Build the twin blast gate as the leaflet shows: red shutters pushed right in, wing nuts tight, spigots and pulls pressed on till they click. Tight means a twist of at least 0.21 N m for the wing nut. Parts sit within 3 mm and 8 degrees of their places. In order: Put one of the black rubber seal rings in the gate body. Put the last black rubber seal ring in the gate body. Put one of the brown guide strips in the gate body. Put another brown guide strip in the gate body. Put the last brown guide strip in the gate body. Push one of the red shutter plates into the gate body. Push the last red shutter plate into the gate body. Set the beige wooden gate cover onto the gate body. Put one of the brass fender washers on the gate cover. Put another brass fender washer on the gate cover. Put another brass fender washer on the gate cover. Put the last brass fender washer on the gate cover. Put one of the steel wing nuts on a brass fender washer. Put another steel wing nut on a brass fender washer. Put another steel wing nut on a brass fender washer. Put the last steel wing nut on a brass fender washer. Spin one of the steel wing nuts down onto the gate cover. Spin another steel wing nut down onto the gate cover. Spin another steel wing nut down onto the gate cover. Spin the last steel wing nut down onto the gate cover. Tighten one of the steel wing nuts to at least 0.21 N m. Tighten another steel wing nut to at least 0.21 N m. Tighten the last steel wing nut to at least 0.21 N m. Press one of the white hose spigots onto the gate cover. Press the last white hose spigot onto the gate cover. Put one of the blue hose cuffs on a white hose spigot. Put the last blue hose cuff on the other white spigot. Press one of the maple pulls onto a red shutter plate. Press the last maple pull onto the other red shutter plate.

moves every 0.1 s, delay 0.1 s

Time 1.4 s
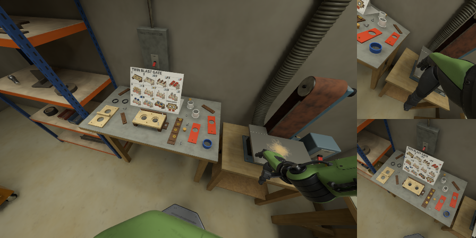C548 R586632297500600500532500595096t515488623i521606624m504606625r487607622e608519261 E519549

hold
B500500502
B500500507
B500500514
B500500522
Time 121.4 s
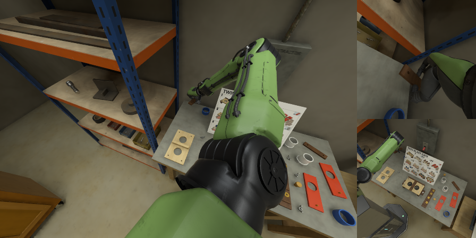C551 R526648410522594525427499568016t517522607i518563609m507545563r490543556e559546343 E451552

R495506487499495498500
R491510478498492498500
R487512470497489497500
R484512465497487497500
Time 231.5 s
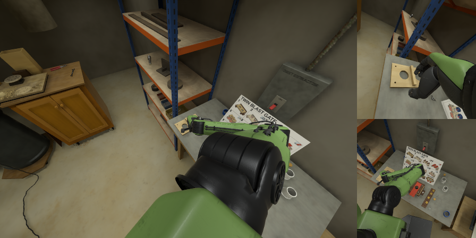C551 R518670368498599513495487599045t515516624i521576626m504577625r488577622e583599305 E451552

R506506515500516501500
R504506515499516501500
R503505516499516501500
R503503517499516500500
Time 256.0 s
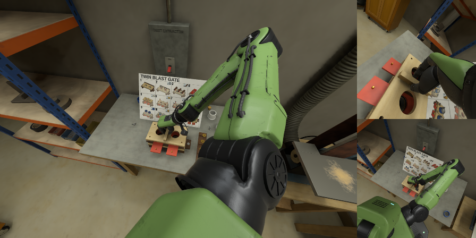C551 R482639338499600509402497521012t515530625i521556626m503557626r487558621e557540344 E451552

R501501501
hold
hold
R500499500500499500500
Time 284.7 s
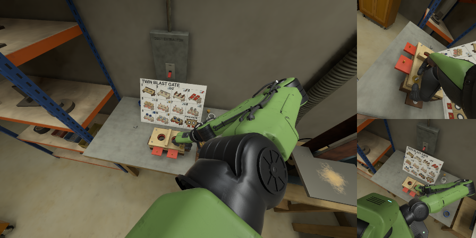C551 R503661326500600500406500533016t517525607i517569608m507543572r490541564e583566325 E451552

Rm500500501r500500501
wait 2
R500499500
R500494500e499493501
R500485499e499484501
R500477499e498477502
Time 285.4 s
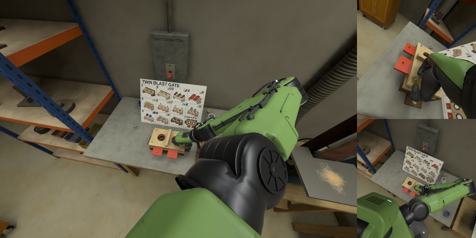C551 R503661326500600500406500533016t517525606i517569608m507543574r490540566e583566326 E451552

R501473499e497474504
R501472500e496473505
R502475501e498476502
R502479501e502480498
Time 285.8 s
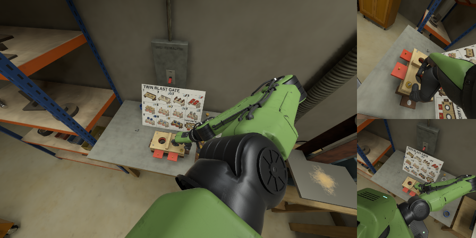C551 R503660326501600500406501534016t517525606i517569608m507543574r490540566e582566327 E451552

R502486500e505486495
Re503494497
hold
R499500500
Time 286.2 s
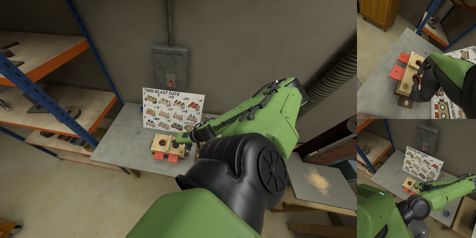C551 R503661327500600500406500533016t517525606i517569608m507543574r490540566e583566326 E451552

hold
hold
R503502500
R506506501500501500500
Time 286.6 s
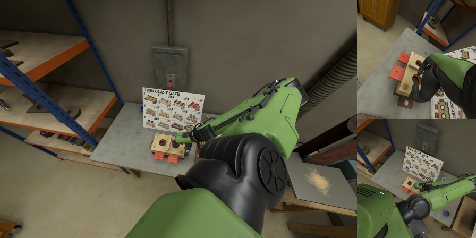C551 R503661326500600500406500533016t517525606i517569608m507543574r490540566e583566325 E451552

R510510502500502500500
R513513502500503500500
R515515501500504500500
R517516501500504500500
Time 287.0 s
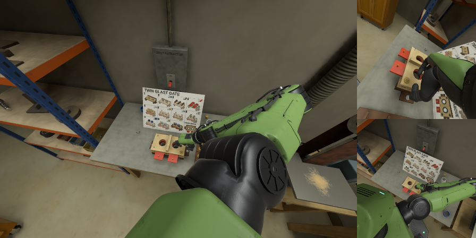C551 R508666327500600500407500537016t517525606i517569608m507543574r490540566e586569321 E451552

R518517501500504500500
R518518502500504500500
R518518501500504500500
R519518501500504500500
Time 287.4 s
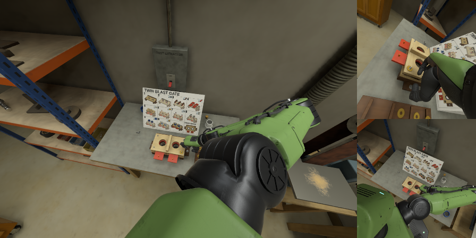C551 R516673328500600500409500542016t517525606i517569608m507543574r490540566e591575313 E451552

R519517500500504500500
R518517499500504500500
R518517498500504500500
R518518497500505500500
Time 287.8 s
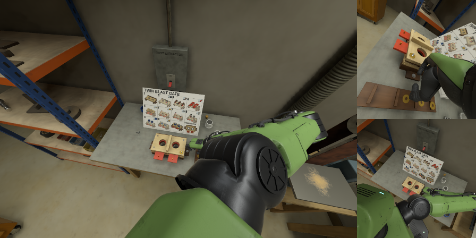C551 R523680328500600500412500547016t517525606i517569608m507543574r490540566e594580304 E451552

R516517497500504500500
R515515497500504500500
R511511498
R508507498500502500500
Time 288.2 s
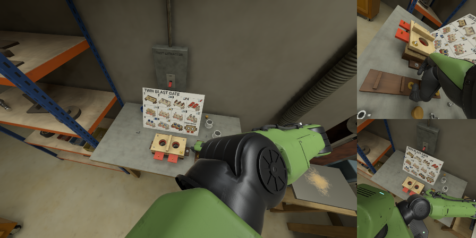C551 R531688327500600500415500553016t517525606i517569608m507543574r490540566e596585296 E451552

R504504499
hold
hold
hold
R500502500
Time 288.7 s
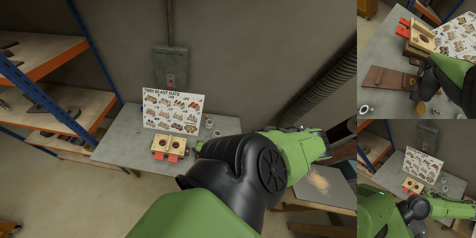C551 R532689326500600500416500554016t517525606i517569608m507543574r490540566e597586293 E451552

R500507500e500507501
R500512500e500512503
R499513500e500513503
R499508500e500508501
